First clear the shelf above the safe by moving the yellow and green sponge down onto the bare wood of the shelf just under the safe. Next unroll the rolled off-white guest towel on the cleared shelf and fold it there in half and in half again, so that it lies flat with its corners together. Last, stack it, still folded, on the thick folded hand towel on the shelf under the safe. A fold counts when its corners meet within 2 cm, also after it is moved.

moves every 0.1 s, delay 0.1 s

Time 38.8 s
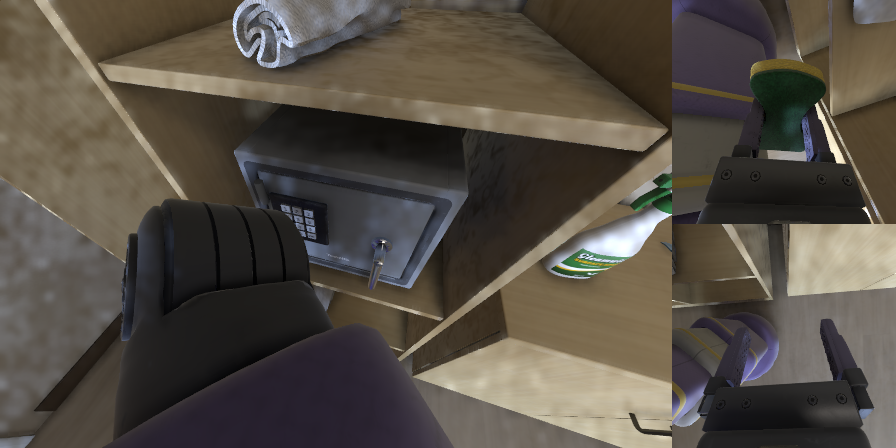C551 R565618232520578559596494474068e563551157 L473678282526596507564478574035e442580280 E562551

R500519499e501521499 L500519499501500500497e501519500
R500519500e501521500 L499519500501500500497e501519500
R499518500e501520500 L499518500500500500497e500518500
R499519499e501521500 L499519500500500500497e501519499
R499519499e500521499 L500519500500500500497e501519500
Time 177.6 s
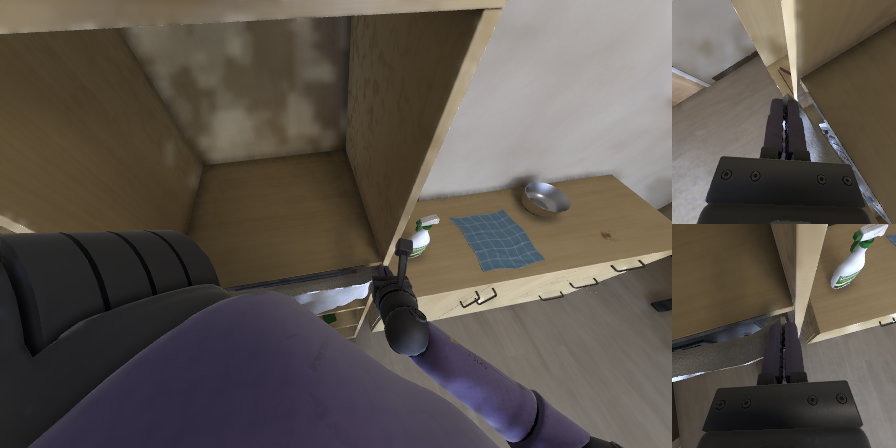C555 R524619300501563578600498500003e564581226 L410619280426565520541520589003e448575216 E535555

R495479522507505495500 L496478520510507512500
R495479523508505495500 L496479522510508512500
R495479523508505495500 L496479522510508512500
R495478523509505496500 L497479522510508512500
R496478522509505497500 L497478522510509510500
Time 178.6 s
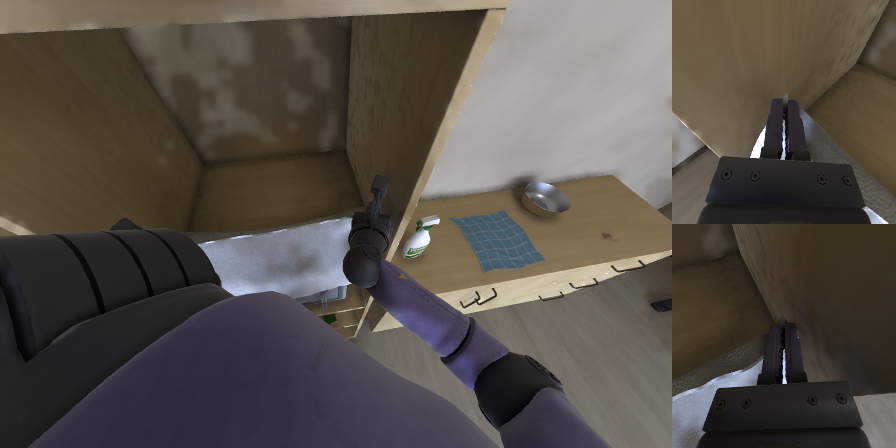C555 R519593328523533592597488480003e548578244 L407593307422516561563508578003e442577222 E535555

R497478515509501499500 L498478516508506505500
R497479514509500500500 L498478515508505504500
R498479513508499500500 L498479514507504504500
R498479512508499499500 L498480513507503503500
R498480512509499499500 L498480513507503503500
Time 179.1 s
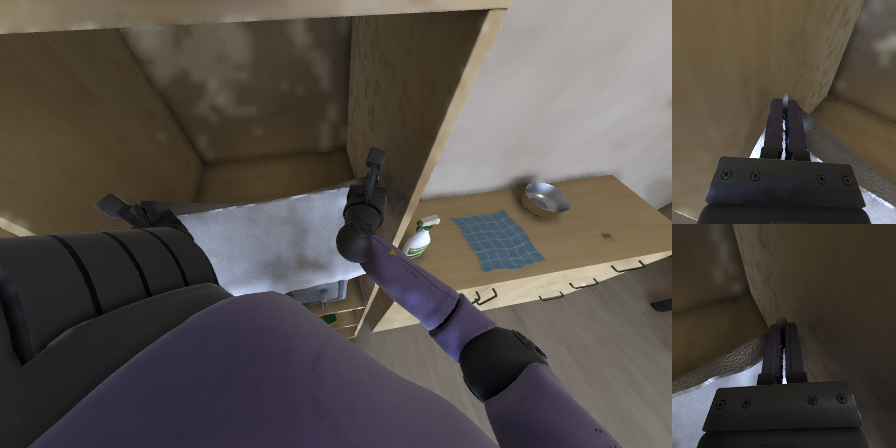C555 R517583337524519595597490478003e544574250 L405583316428501569569503572003e437577227 E535555

R498481511508499500500 L498481512506503503500
R499488505504499500500 L498488506
L500495500
R501498497501500500500 L501498497501500500500
hold
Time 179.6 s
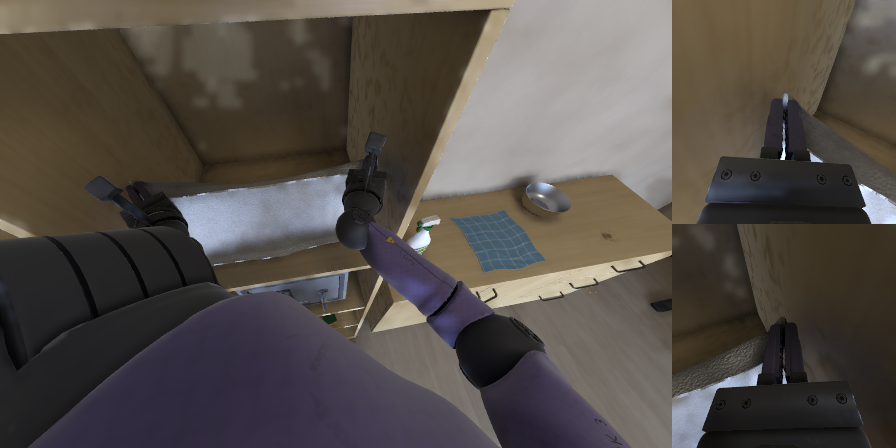C555 R516576342522509597597492479003e543571253 L404575321430493571572500570003e435578231 E535555

hold
hold
hold
hold
hold
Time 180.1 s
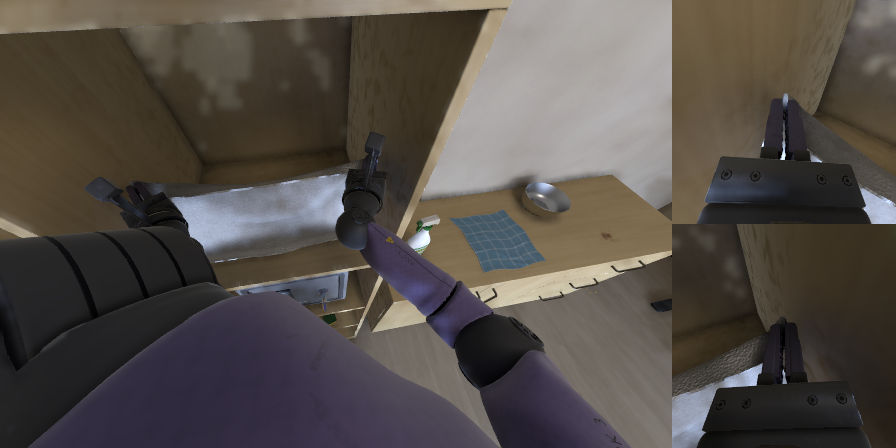C555 R516576342522509597597492479003e543571253 L404576321430493571572500570003e435578231 E535555

hold
R502498491 L501498494501500501500
R503497485499500500500 L501497491
R503496483498500500500 L501497490501499501500
R503496483 L501496490
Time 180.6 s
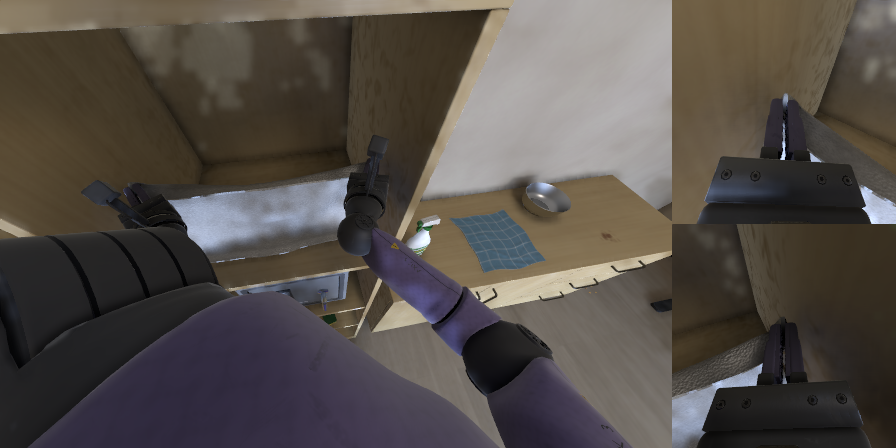C555 R516575338522510597597491479003e545572251 L405575319430492571571500570003e435578229 E535555

R503497484499501500500 L501496490501500501500
R503497485498500500500 L501497490501500501500
R503496485498500501500 L501497490501499501500
R503497485 L501497491
R502498490499500500500 L501498494
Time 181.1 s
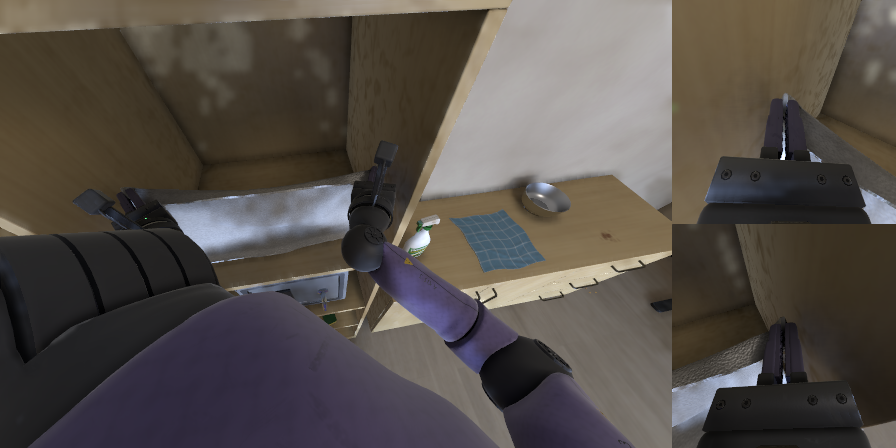C555 R518573330522513597598492479003e549574248 L405574315429490570570500571003e437577226 E535555

L500499497501500500500
hold
hold
hold
hold
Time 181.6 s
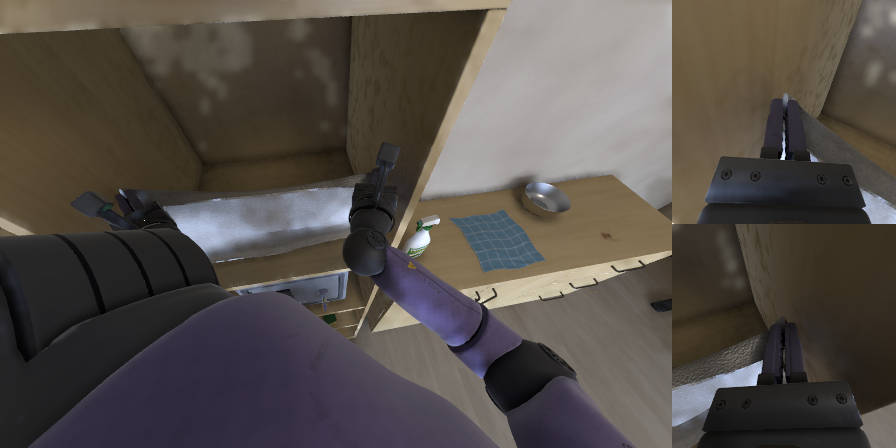C555 R518573329521514597598491480003e550575247 L405573315429490570570500571003e437576225 E535555

hold
hold
R501489495501499500500 L501489497502501505500
R502479492502499500500 L501480497503502510500
R503478491502498499500 L501479497504502510500
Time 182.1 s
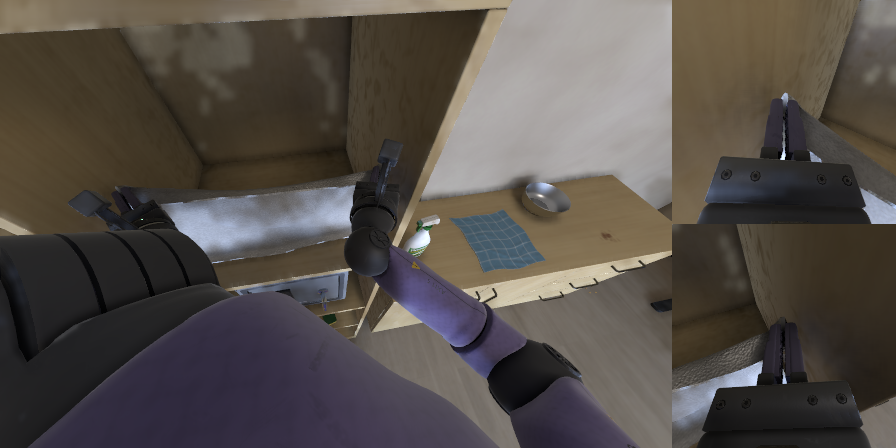C555 R518571329521514597598491481003e551574247 L405572314430487570571501571003e437576225 E535555

R502480491501498499500 L502481497504501509500
R502484490500498500500 L502485496503501508500
R502488489500497501500 L501489496502502507500
R502492487500496501500 L501492496501501505500
R503495486499496501500 L501495495501501503500
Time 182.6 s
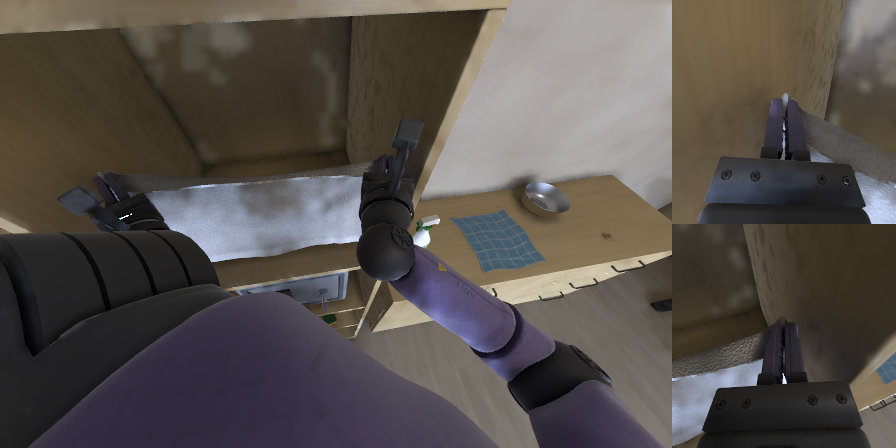C555 R519562324515513598599492486003e556572247 L406562314436471571572510569003e436574223 E535555

R503496486499497501500 L501496495501501503500
R503496487499497501500 L501496495501501503500
R502498492
hold
hold
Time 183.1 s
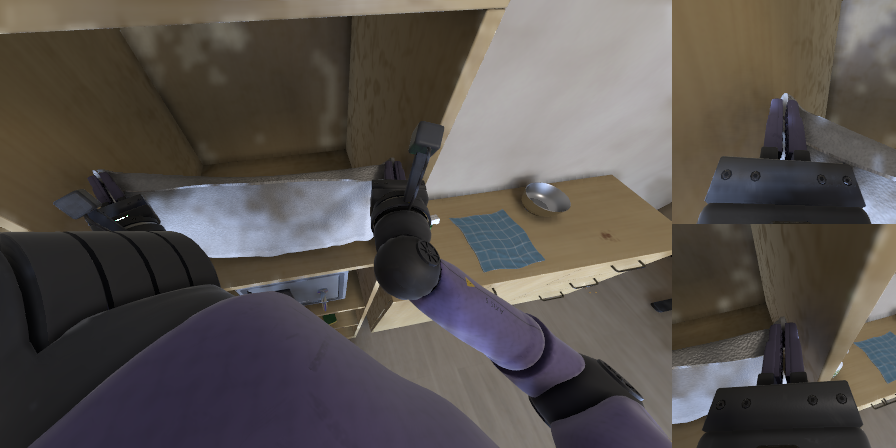C555 R520560319510515598599493491003e560572244 L406561313438467572572512568003e436573222 E535555

hold
hold
hold
hold
hold
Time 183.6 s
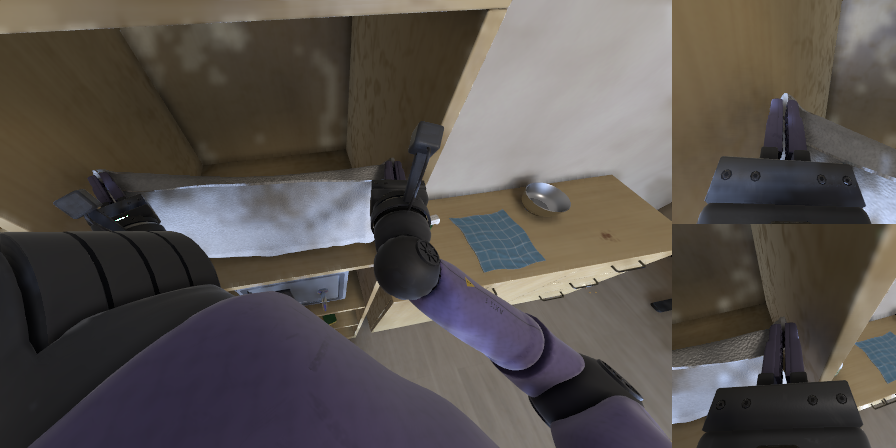C555 R520560319510515598599493491003e560572244 L406561312438468572572512568003e436573222 E535555

hold
R500499498
hold
hold
hold
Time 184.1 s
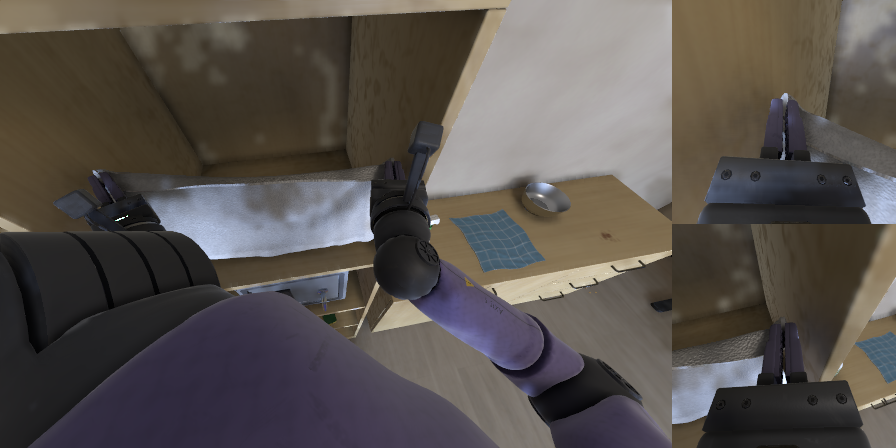C555 R520560319510515598599493491003e560572244 L406561313438468572572512568003e436573222 E535555

hold
hold
hold
hold
hold
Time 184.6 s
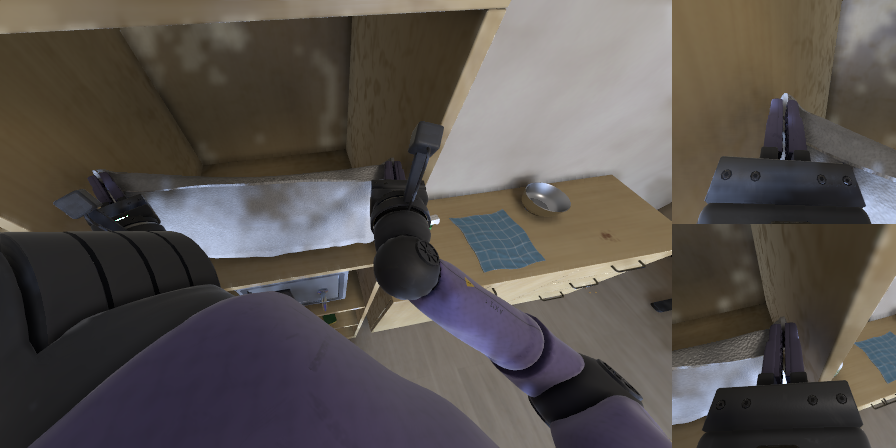C555 R520560319510515598599493491003e560572244 L406561313438468572572512568003e436573222 E535555

hold
hold
hold
hold
hold
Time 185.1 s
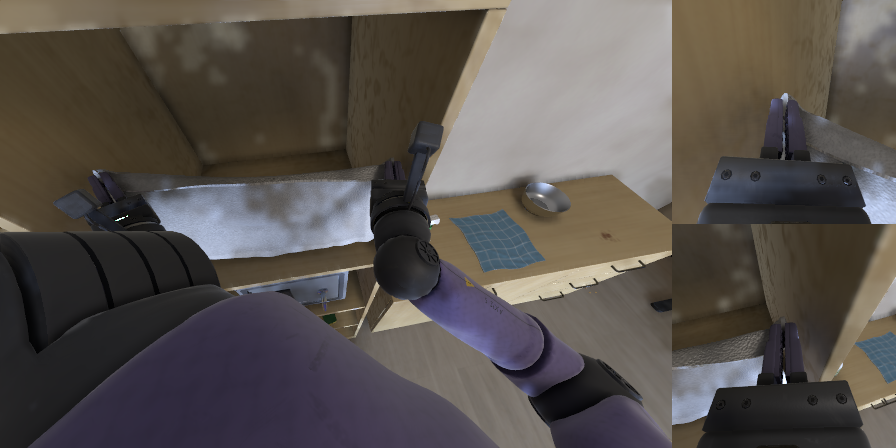C555 R520560319510515598599493491003e560572244 L406561313438468572572512568003e436573222 E535555

hold
hold
hold
hold
hold
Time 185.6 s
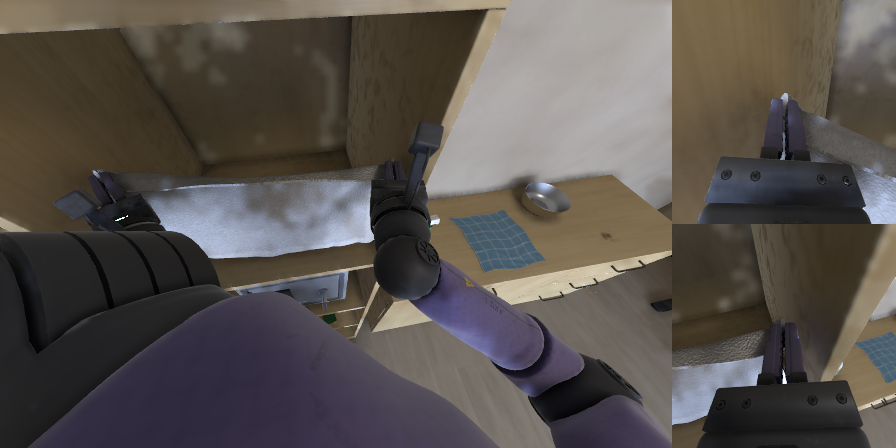C555 R520560319510515598599493491003e560572244 L406561313438468572572512568003e436573222 E535555

hold
R499510504499502499500 L499510503498500497500
R498521510498505498500 L497521508497501493500
R497524514498505498500 L496524513496501492500
R497524516498504498500 L495523517495500491500
R497523518499504499500 L496522518494499491500
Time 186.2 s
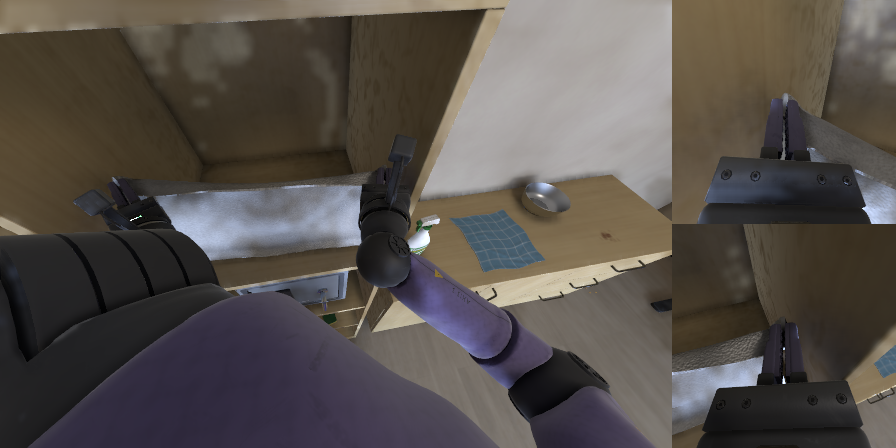C555 R519569325516517597598490485003e556574246 L404570318436477573574508567003e436576226 E535555

R497522519499504500500 L497521518494500491500
R497522519499503500500 L496521519494500490500
R497522518499503499500 L496522519494500490500
R497523516499503500500 L497522516494500491500
R497524513498502500500 L497523513493500491500
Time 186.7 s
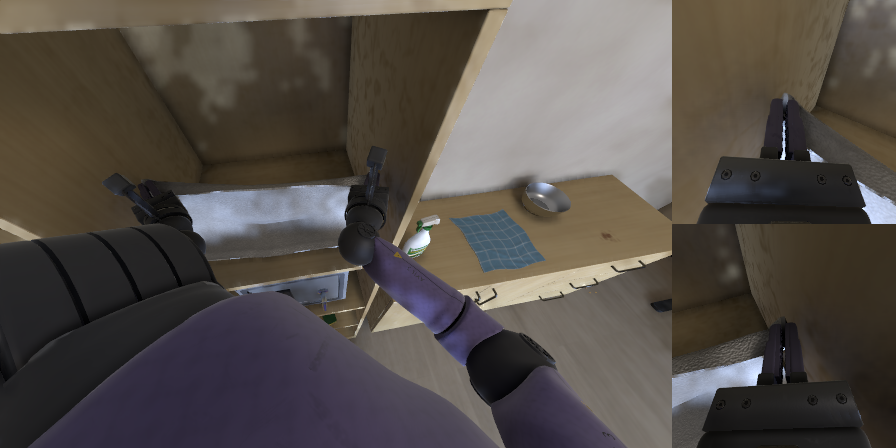C555 R517582336523519595597488479003e546574249 L402582329433498574574502567003e433580236 E535555

R499526507496501500500 L498525508492500490500
R501528501494501502500 L499527503491499490500
R502528495493501502500 L500528497490500490500
R502528492492500502500 L501528493490500491500
R502527490492500502500 L502527490490500491500
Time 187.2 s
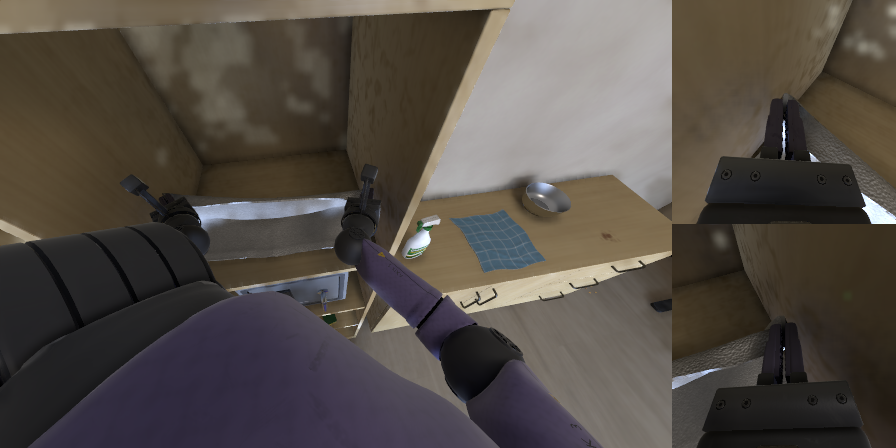C555 R517598339524529593597488478003e539574250 L401598332434522572574500567003e431580242 E535555

R502525489492501502500 L502526488490501491500
R502524487492501502500 L502525486490501491500
R503524486492501501500 L502524484491501492500
R503523487492501501500 L502523483491501492500
R503521487493501502500 L502521484492500493500
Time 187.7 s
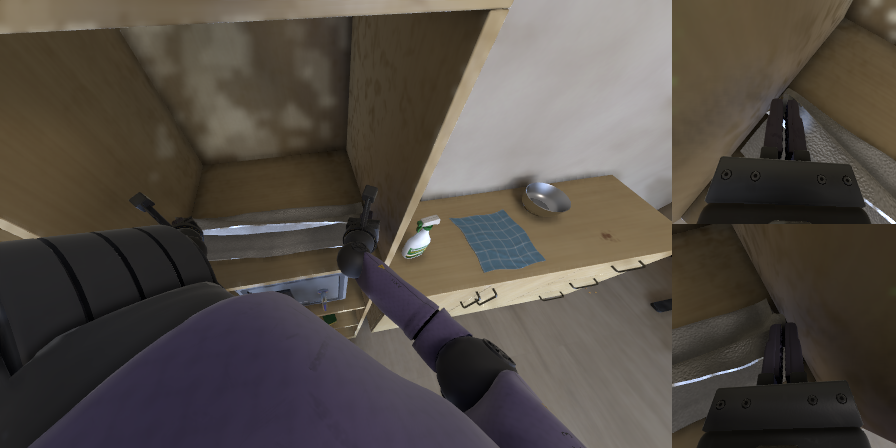C555 R517611334524542588597488479003e538577248 L402611327440544567575500567003e429577240 E535555

R502512491496501501500 L502512490495500496500
hold
L501499498500500499500
hold
L500499498
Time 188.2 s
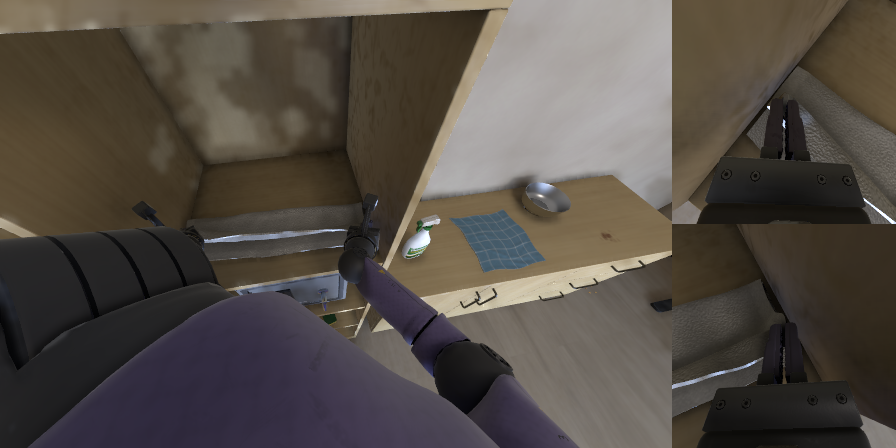C555 R518617331524548584597488479003e538578247 L403617323444553563575500566003e427576239 E535555

hold
hold
R501499497
R502499497 L501499498
hold
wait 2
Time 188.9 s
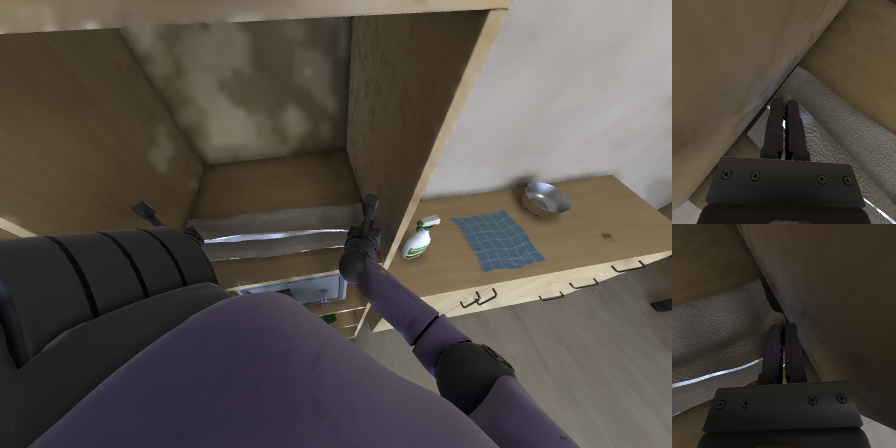C555 R518617331524548584597488479003e538578247 L403617323444553563575500566003e427576239 E535555

R500490500502500500500 L500484504505501504500
R499482503505500499500 L501469511509502508500
R499480505506500498500 L501467514510502508500
R499479505506500499500 L500469517510501508500
R499480505505500499500 L500474520509502508500
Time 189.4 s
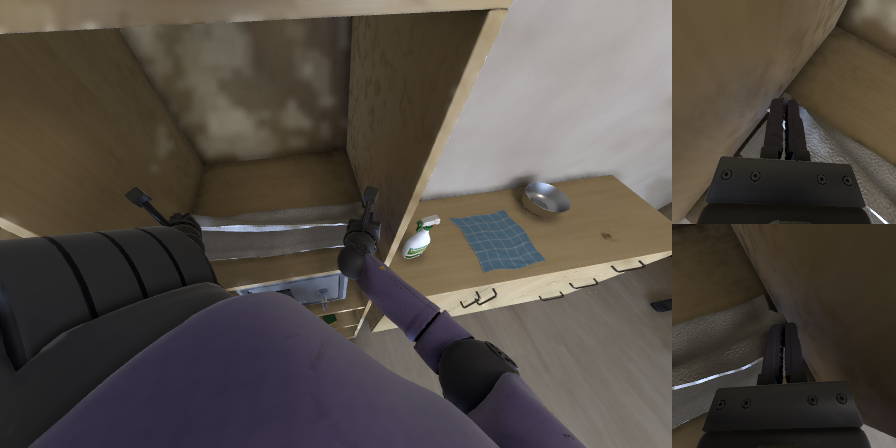C555 R518612333525543587597488479003e539578247 L403607328441541569576500565003e428576239 E535555

R499482505505500499500 L500479523509502507500
R499483505506500499500 L500484527508502506500
R500485505505500499500 L500489528506503505500
R500490504503500499500 L500497523
R500496501502500499500 L500504515500502500500
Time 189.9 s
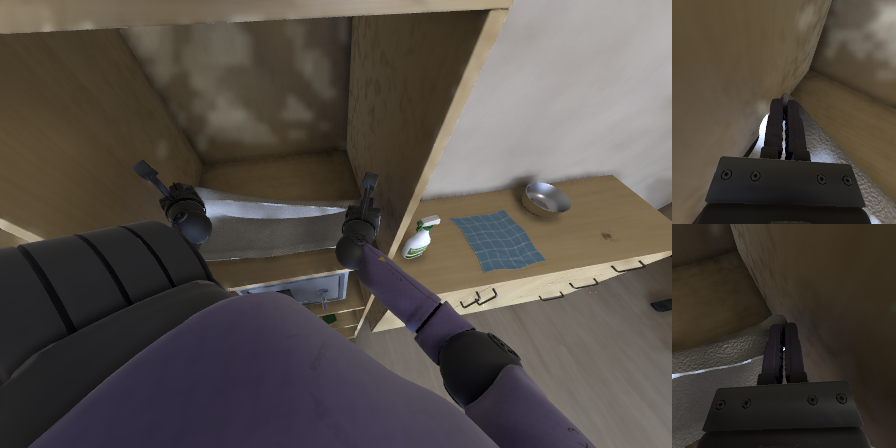C555 R517602337525534591597488478003e539576249 L402597344440522577579500562003e428579250 E535555

R500505497500500500500 L500514502496501496500
R501512493497500501500 L501522490492499493500
R501515491495501501500 L501523481491499493500
R501516491494501501500 L500522476491499493500
R501515490494501501500 L500520475492498493500
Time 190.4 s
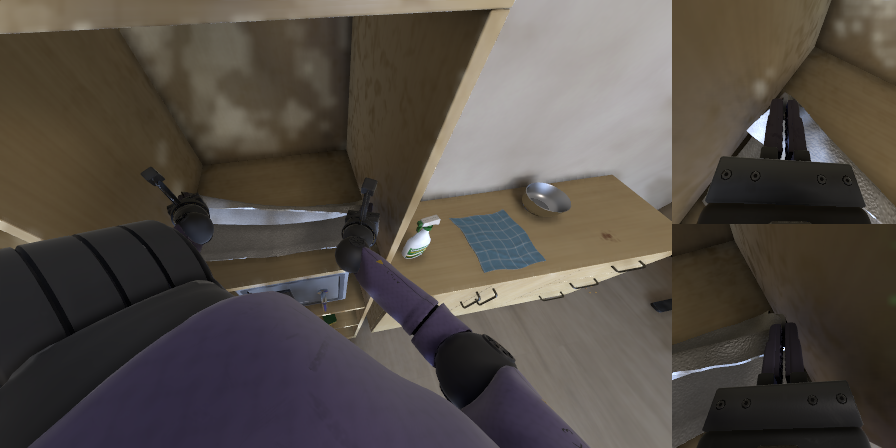C555 R517607336525538589597488478003e538576249 L402607341442536573578500562003e428578252 E535555

R502515490494501502500 L500518474493498494500
R502515491494500502500 L501516474493498495500
R501514491495500502500 L501514474493498495500
R501513490495500502500 L501512475495499495500
R501512490495500503500 L501511476496499496500
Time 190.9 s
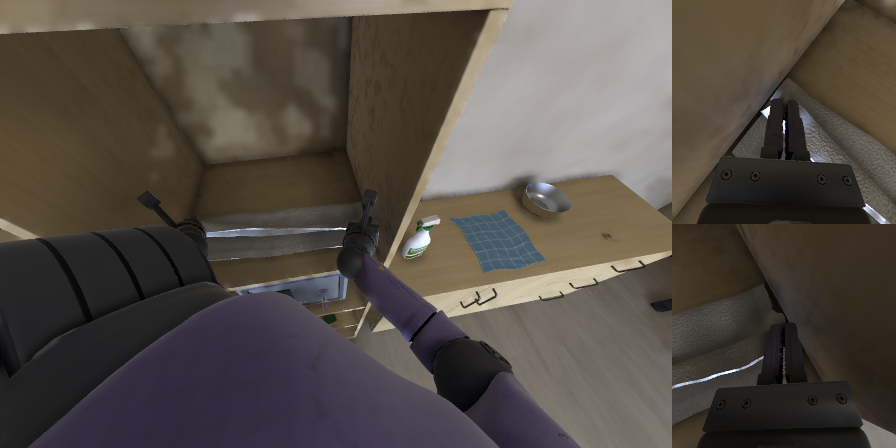C555 R517616332524548584597489479003e537578247 L402617328444552565576500565003e426576244 E535555

R501511490496500503500 L501510476495499496500
R501510491496500502500 L501509478496499496500
R501506494 L501504486498500498500
R501501497500500501500 L501501494
hold
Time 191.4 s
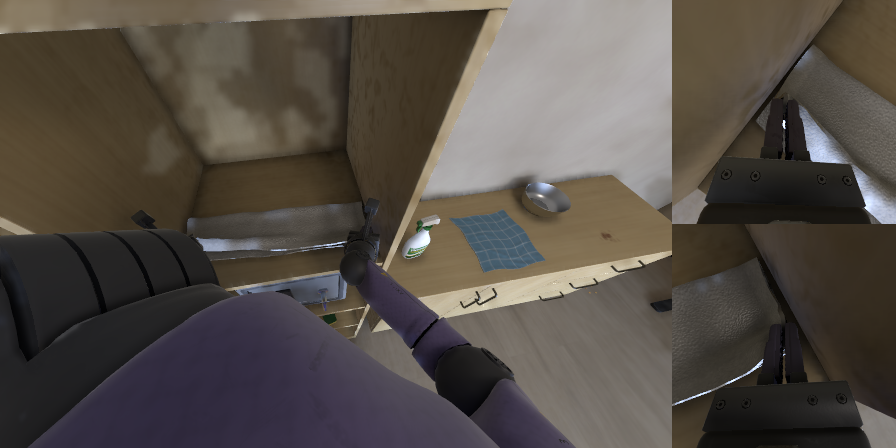C555 R518622329522554581598491480003e538579246 L403621319447559561575500566003e426573237 E535555

hold
hold
hold
hold
R501505497499500501500 L500506497499500499500
R501511498498500502500 L501513496498501498500
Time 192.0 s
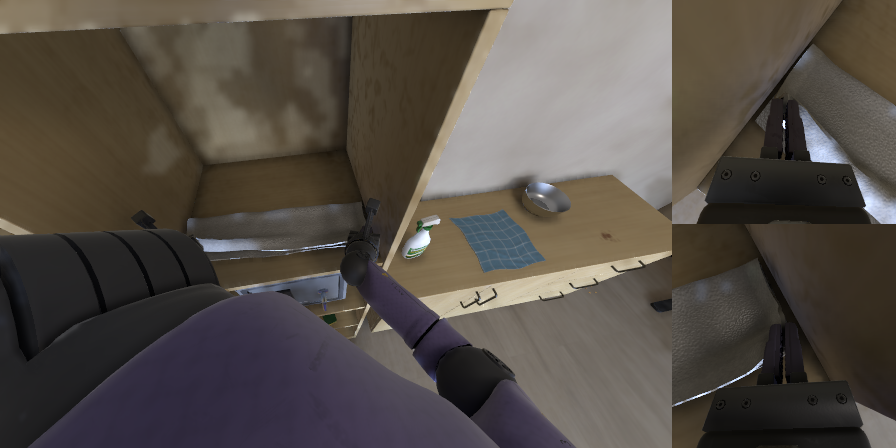C555 R518621329522554581598491480003e538579246 L403621319447559561575500566003e426573237 E535555

R501513498499500503500 L501515496498501498500
R501512498499501503500 L500514495497501498500
R500507498 L501508496
R500501497
hold
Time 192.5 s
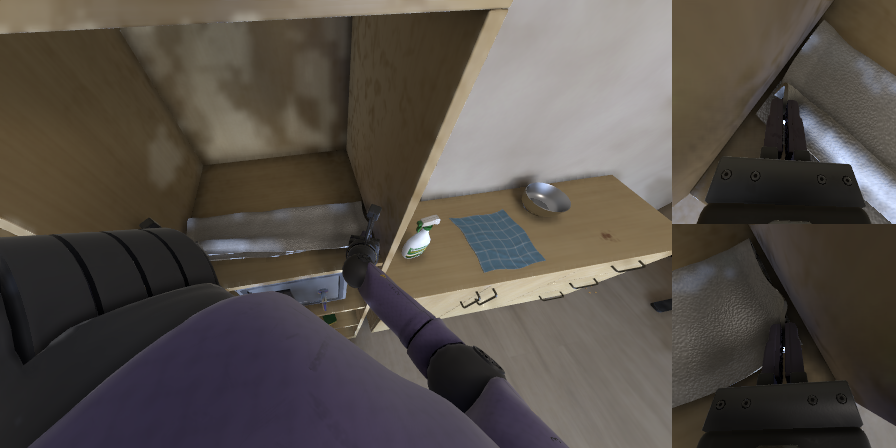C555 R518628329520557580598495479003e535579246 L403628318450563559576500565003e426574238 E535555

hold
R500500498500499500500 L502500494e503502497
R500501499 L504500491500501500500
R501501498 L506500490500502500500
L506500490500503499500
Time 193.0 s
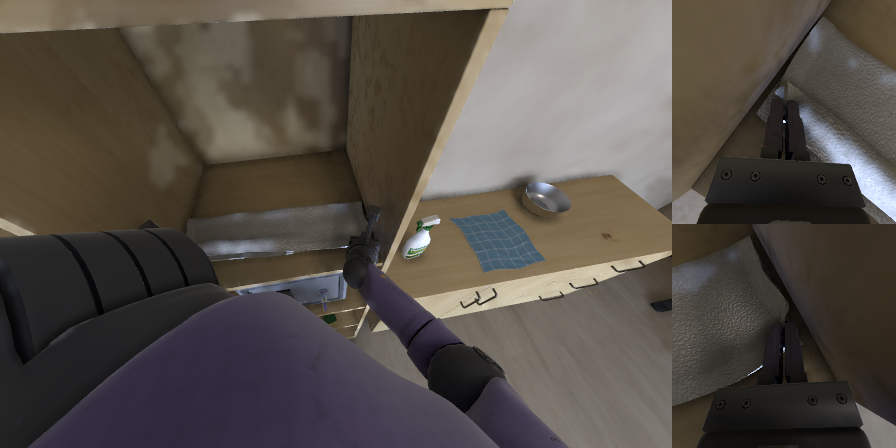C555 R518628329519557580598495480003e536579246 L404628317450563559576500564003e427575236 E535555

L506500491500503499500
L507500491500504500500
L508500492500505500500
L509500493499506499500
L511500494499507499500
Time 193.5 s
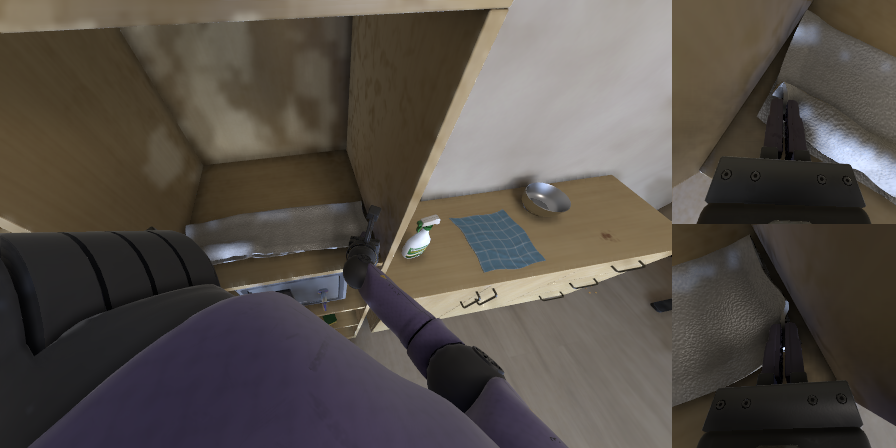C555 R518628329519557580598495480003e536579246 L407629312454563563581500559003e428573232 E535555

L511500496499508499500
L507500497
hold
hold
L500484502505500505500
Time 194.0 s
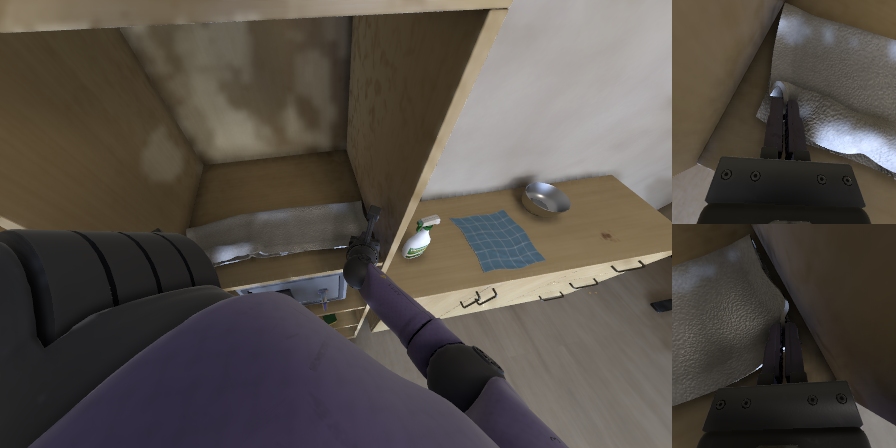C555 R518628329519557580598495480003e536579246 L411629311461564566586500551003e427571231 E535555

L500468506511499510500
L500463509512498511500
L500465511511497509500
L499470517510498506500
L498475522508499504500e500508514
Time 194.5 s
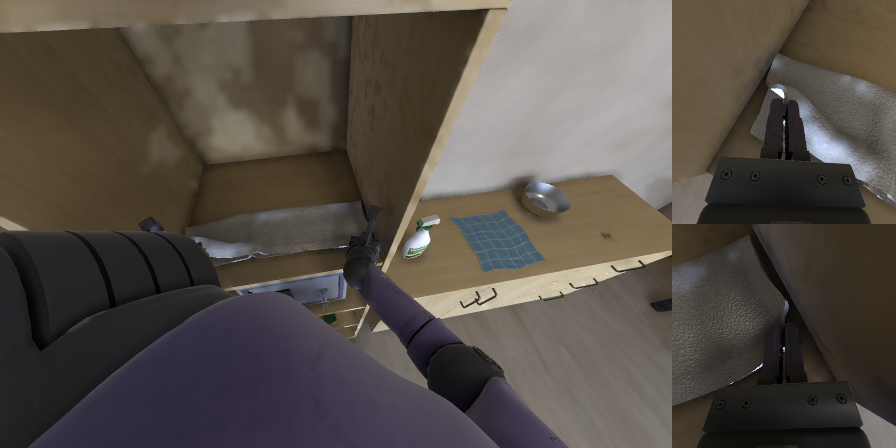C555 R518628329519557580598495480003e535579247 L411616315452550572585504553003e431573228 E535555

L497480526505500501500e494506521
L497483529503500499500
L497486529503500498500
L498489528502501498500
L498497522500501498500
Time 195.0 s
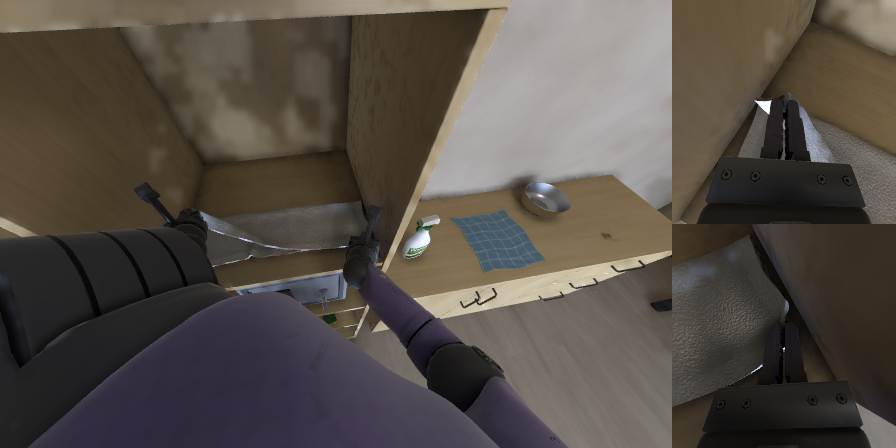C555 R518628329519557580598495480003e535579246 L409604331450540577583500555003e427575239 E535555

L498507515498501498500
L499516506495501497500
L500522497493502497500
L501520487494504497500
L502516478495505496500
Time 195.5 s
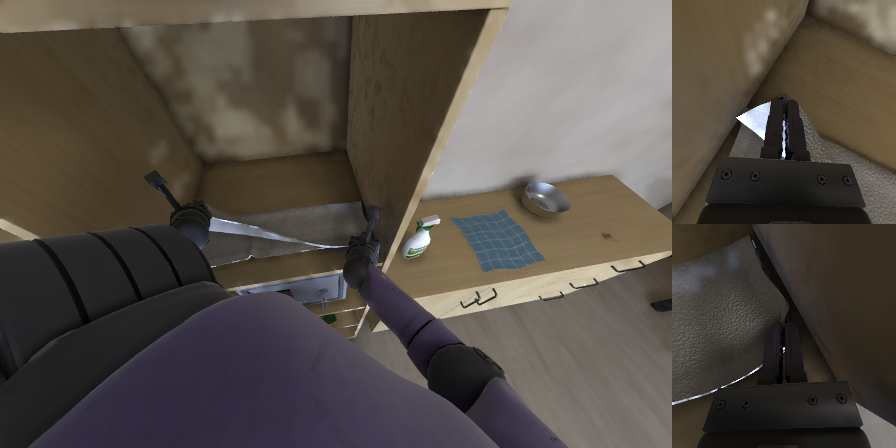C555 R518628329519557580598495480003e536579246 L408610338453547575585499553003e424575248 E535555

L502512473496505497500
L503510472496505498500
L503508473497503499500
L503507475498501500500
L503506476498499501500
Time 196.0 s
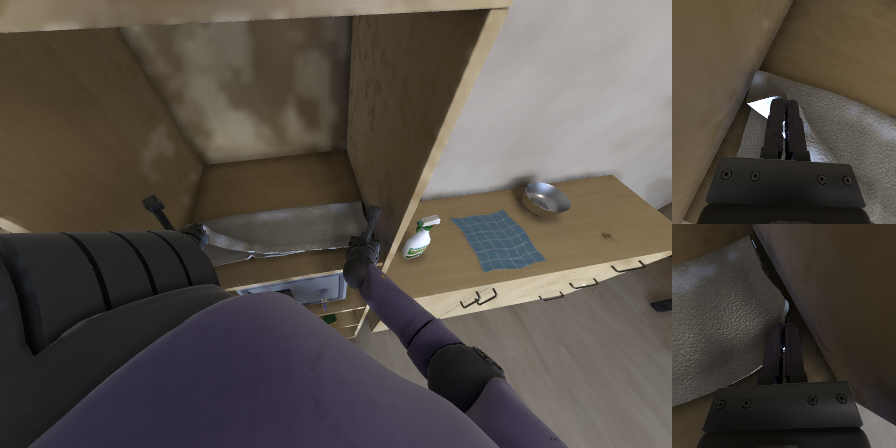C555 R518628329519557580598495480003e536579246 L409617327462555574589499546003e423571238 E535555

L503505477498498502500
L503505477498497503500
L503505479499497503500
L502503487
hold
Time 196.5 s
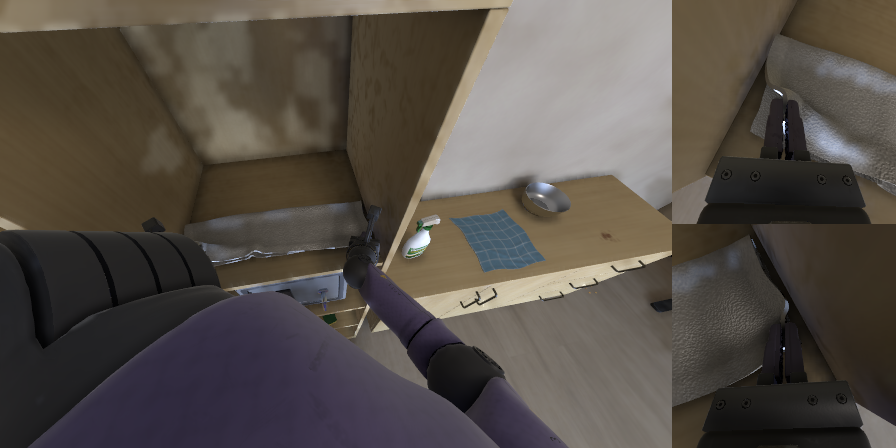C555 R518628329519557580598495480003e536579246 L411620315457556571587504549003e429571228 E535555

hold
L500499499
hold
R500499498 L500502497499501499500
R500498498 L498509495498502497500
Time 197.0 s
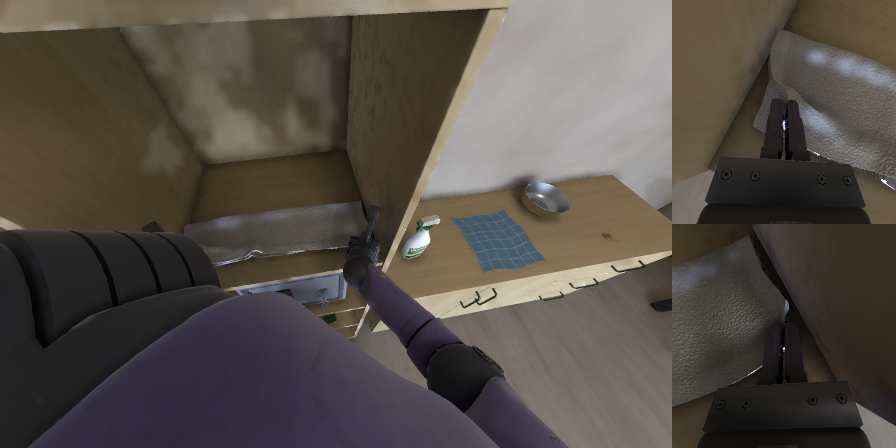C555 R518628329519557580598495480003e535579246 L411621313456556571587504550003e429571228 E535555

R500497498 L497513495497502496508
R500496498 L497513495497503495500
R500497498500500500510 L498509495498502496510
R501498498500500500506 L499504496499501498506
R501499498500501501509 L500500497500500500503
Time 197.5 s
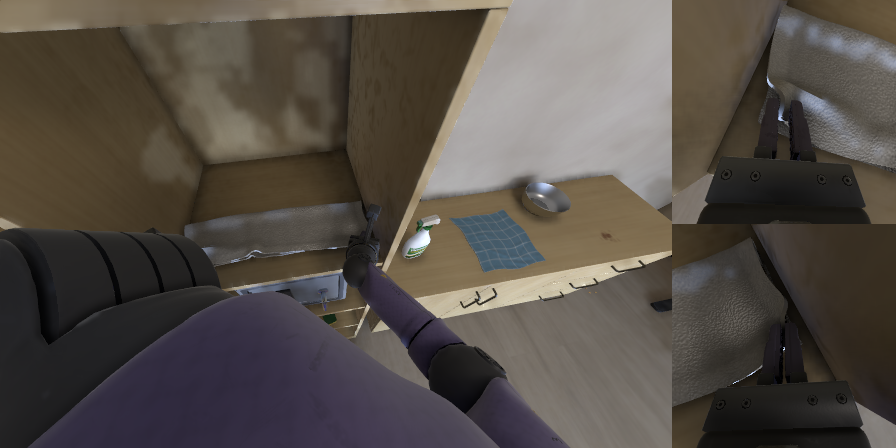C555 R518627329519557580598494480003e536579246 L409627311463562570589500546013e426570229 E535555

hold
R500498498500500500500 L500499498
R500498498
R500499498500500500505 L500499498500500500508
L500499498
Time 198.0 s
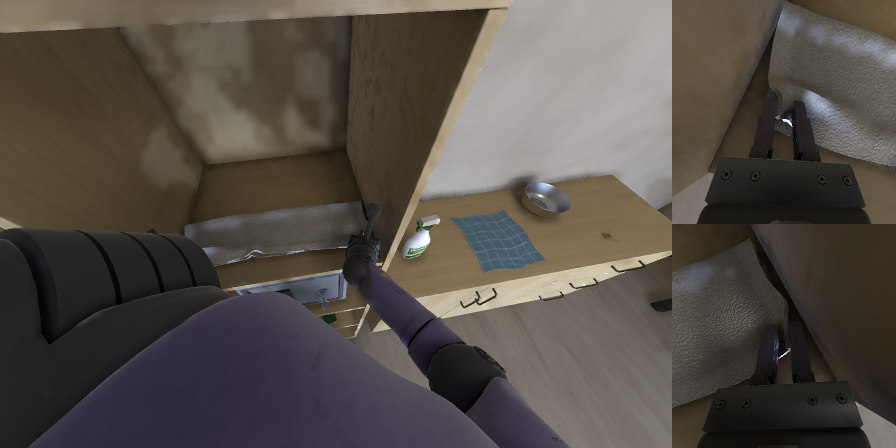C555 R518627329519558579598495480012e536579246 L409627311463562570589500546016e426570229 E535555

hold
L500499498
hold
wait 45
R501495498 L500495499
R500488497501500500500 L500488499
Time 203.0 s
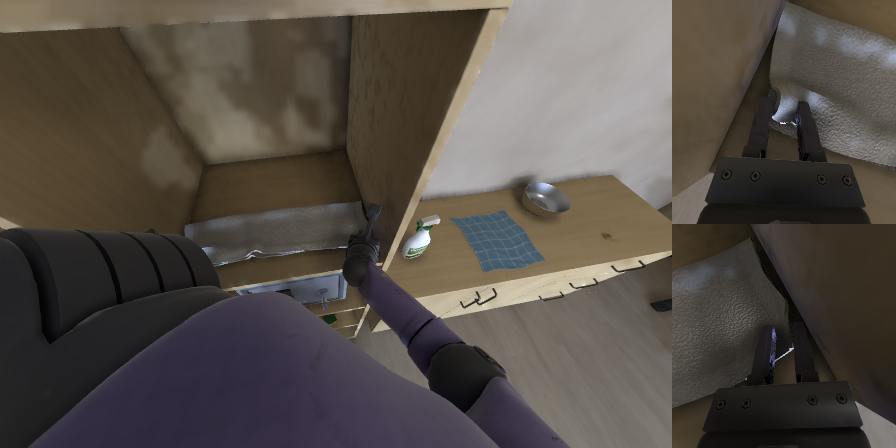C555 R518627329519558579598495480017e536579246 L409627311463562570589500546024e426569229 E535555

R500482497 L500482500e493491499
R500479498501500499500 L500480500
R500483498 L500483499
R500492498501500500500 L500491499
hold
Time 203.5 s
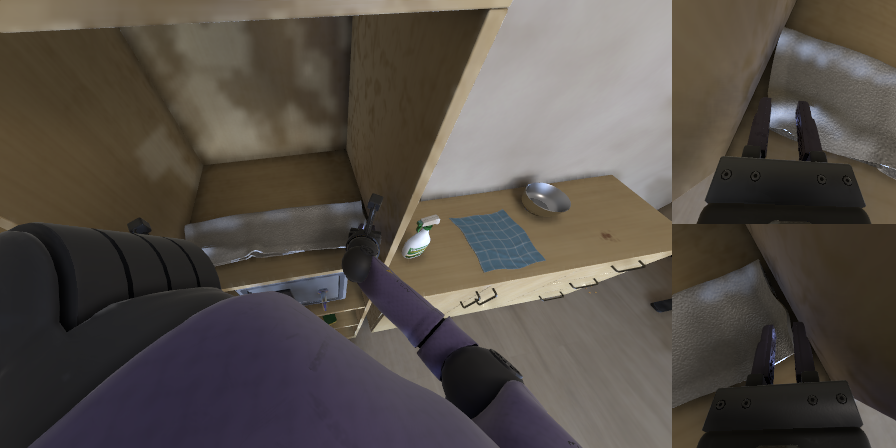C555 R517619329520557580598494480017e540579246 L409619312463562569589500546024e423564228 E535555

hold
hold
R501490484500495502500 L499501499500497500504
R503482469499491504500 L497502500500495500508
R507484464498488504500 L498501499500494500500
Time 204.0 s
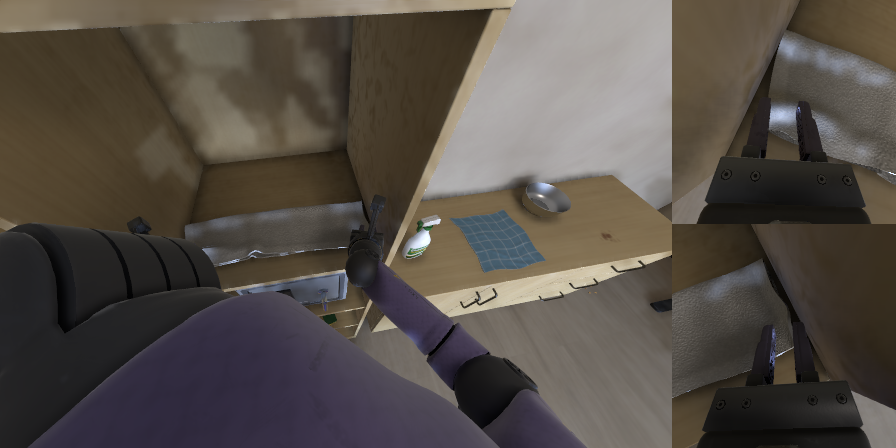C555 R518617326516557581598496483017e544580243 L408619312462562569588500548024e423565228 E535555

R509489465497487502500 L498501499500493499504
R513494467497486501500 L497502501500493499500
R516499469496485500500 L496503502500494500500
R518502469496484500500
R520503468496483500500 L500500499500499500500
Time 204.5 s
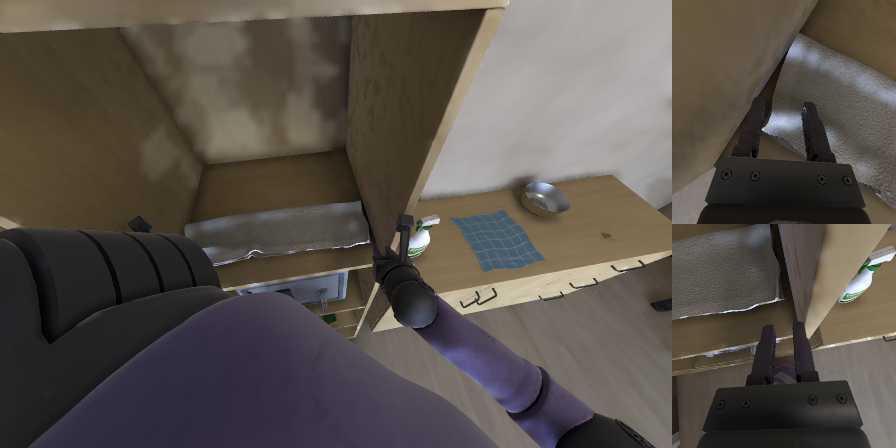C555 R524612307492562578599499511017e565578231 L406621314454563563581500559036e424569232 E535555

R521503467496483499500
R520503470496485499500
R512502481498491500500
R504500493 L499499498
hold
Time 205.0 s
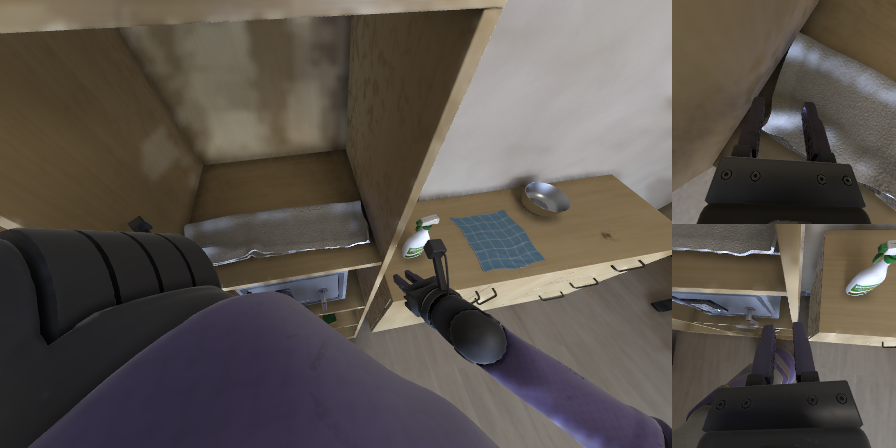C555 R532614294474566570594500535017e580568220 L406621314454563563581500559036e423569232 E535555

hold
hold
hold
R501500498
R501501498
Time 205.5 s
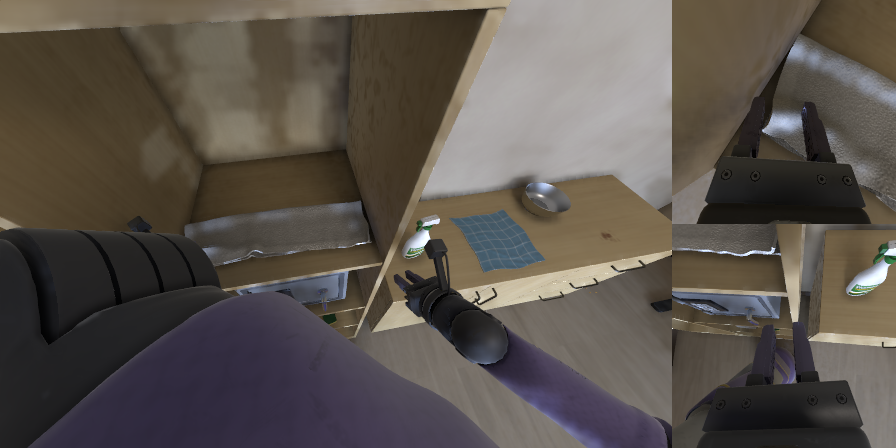C555 R533614294474566570594500535017e580568219 L406621314454563563581500559036e424569232 E535555

hold
hold
hold
L498506502496501504494
L497513504492501508500
L498515503494501505500
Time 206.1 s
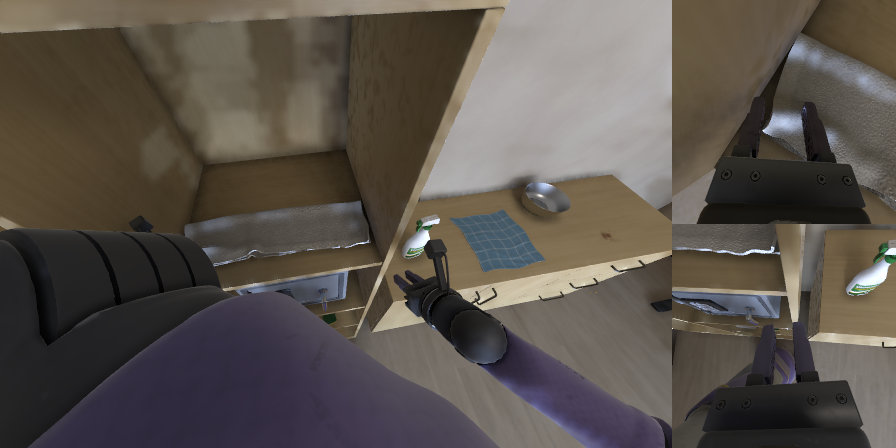C555 R532614294474566570594500535017e580568220 L405622314453563562581503559036e423569234 E535555

L501514500498501501500
L506508499499504499500
L511503499499507497500
L512501500500509496500
L510501501501508495503
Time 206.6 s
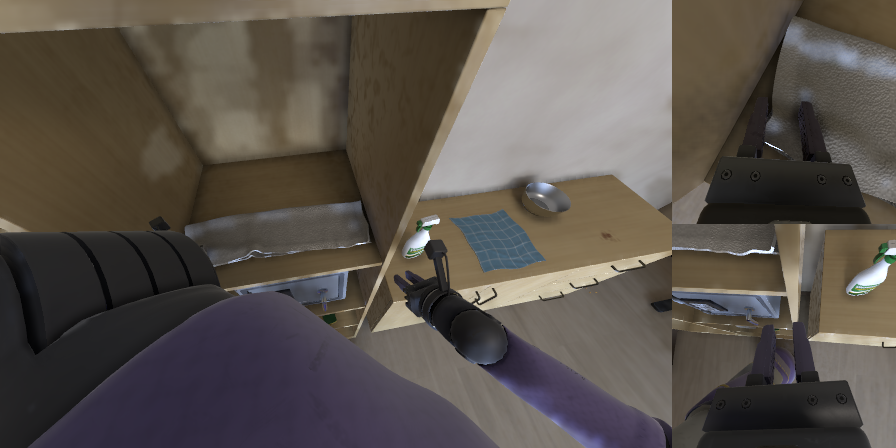C555 R533614294474566570594500535017e580568219 L407628316455566561584509553030e423571237 E535555

L505501500502505492500
L501501499503503489504
L499501498503502488500
L499501498504501489500
L500500498503500493500
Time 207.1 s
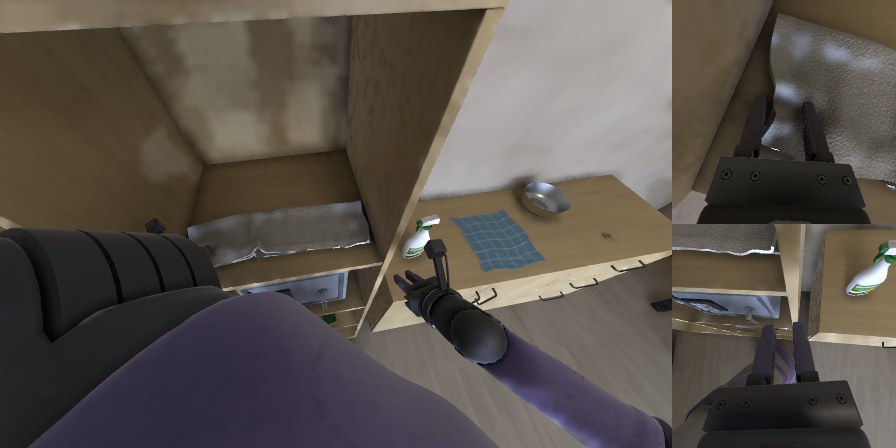C555 R532614294474566570594500535017e580568220 L409629316472569567589492545033e420566237 E535555

hold
hold
L500501499
L500502499500500500494
L500502498
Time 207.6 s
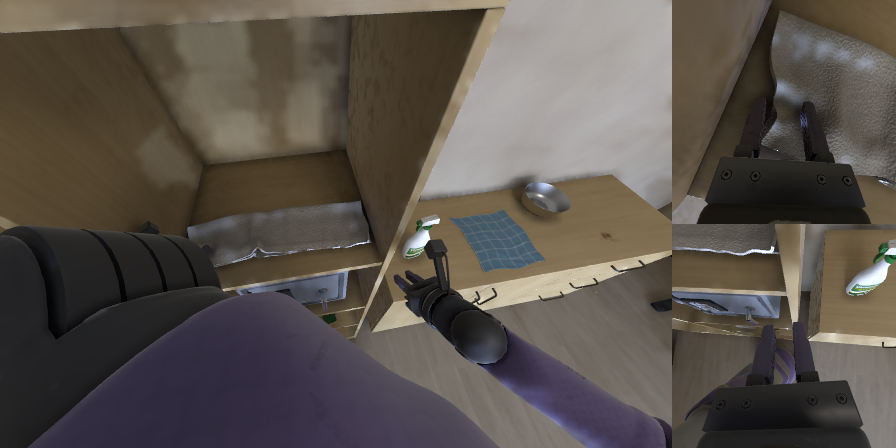C555 R533614294474566570594500535017e580568220 L409629316477569569588486544033e419566237 E535555

hold
L500501498499500501497
hold
hold
L499501498500500500491
